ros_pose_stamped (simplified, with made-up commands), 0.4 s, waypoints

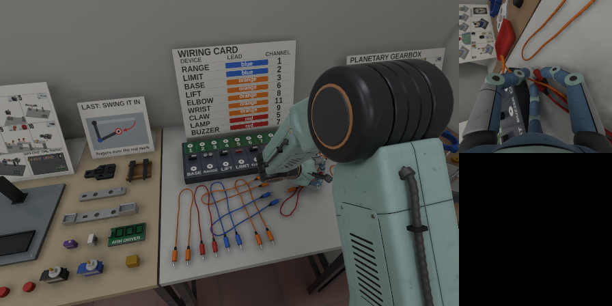R 469 -185 20, 23 -80 -56, -13 54 -83, 25, tips 0 -19 146, 17 9 147, -21 10 148. Base. Camera 62 195 598, 68 -13 -72, -19 -98 0
pose: {position: {x: 0.4695, y: -0.1854, z: 0.0197}, orientation: {x: -0.112, y: 0.875, z: -0.466, w: 0.072}}
gripper: {position: 0.0254}
thumb: {thumb_x: 0.0000, thumb_y: -0.0191, thumb_z: 0.1465}
index: {index_x: 0.0174, index_y: 0.0089, index_z: 0.1467}
middle: {middle_x: -0.0214, middle_y: 0.0097, middle_z: 0.1480}
base: {forward: 0.0000, left: 0.0000, turn_left: 0.000}

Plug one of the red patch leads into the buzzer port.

pose: {position: {x: 0.4690, y: -0.1928, z: 0.0325}, orientation: {x: -0.128, y: 0.898, z: -0.416, w: 0.062}}
gripper: {position: 0.0301}
thumb: {thumb_x: 0.0000, thumb_y: -0.0196, thumb_z: 0.1468}
index: {index_x: 0.0161, index_y: 0.0109, index_z: 0.1467}
middle: {middle_x: -0.0146, middle_y: 0.0270, middle_z: 0.1478}
